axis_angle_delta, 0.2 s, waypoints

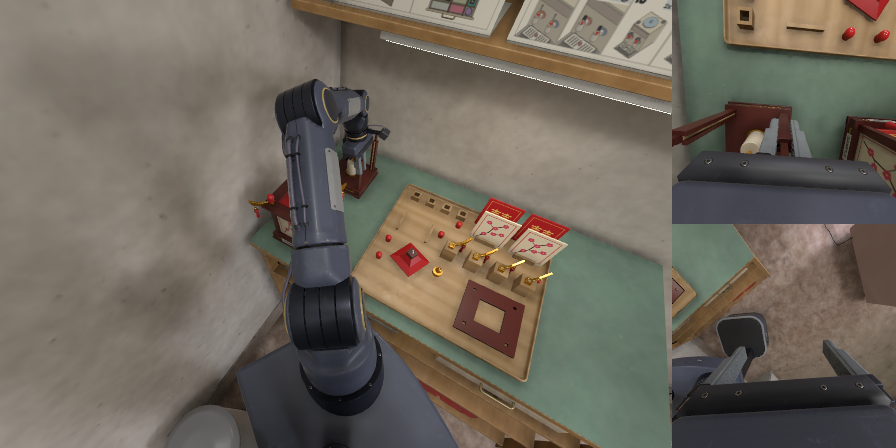R 343 -463 417, 0 0 -100, 0 -100 0, 110. L 400 632 130, 9 -15 -98, -86 -50 0, 15. Base. Head 62 55. Camera 6 64 794, 27 51 -82, 88 -47 0

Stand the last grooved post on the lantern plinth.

right position: 0.0 0.0 0.0
left position: 0.0 0.0 -0.1; rotation: 0.65 0.75 -0.16 0.2; gripper: 3.2
base: 0.0 0.0 0.0
